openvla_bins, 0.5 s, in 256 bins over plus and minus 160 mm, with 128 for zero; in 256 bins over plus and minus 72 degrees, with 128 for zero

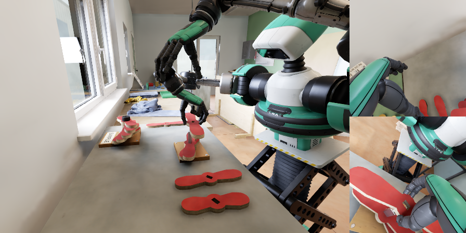R 74 18 691, 4 96 29, 100 -5 4, 45, tips 15 15 125, 24 74 125, 6 75 125, -10 43 56, -22 42 51. L 15 -110 465, 2 96 29, 92 -13 36, 96, tips 15 12 123, 21 -106 124, 4 -106 125, -13 -107 122, -28 -104 102. Base. Camera 362, -2 -96 -29

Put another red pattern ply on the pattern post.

122 146 137 128 128 128 79 128 128 128 128 128 128 128 128 128 128 128 128 128 128 128 128 128 128 128 128 128 255 128 128 128 128 128 128 128 128 128 128 128 128 128 128 128 128 128 128
